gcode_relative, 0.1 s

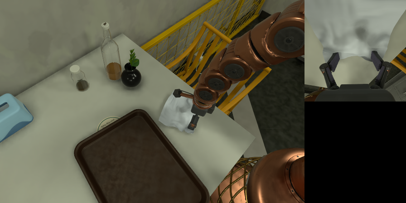R 467 60 4, 1 0 -100, 41 -91 1, 87. Camera 349 450 718, 35 -38 -86, -70 -71 4

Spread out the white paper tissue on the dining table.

G91 G1 X-2.8 Y2.4 Z-0.4 A-0.1 B0.0 C-3.8 S87.6
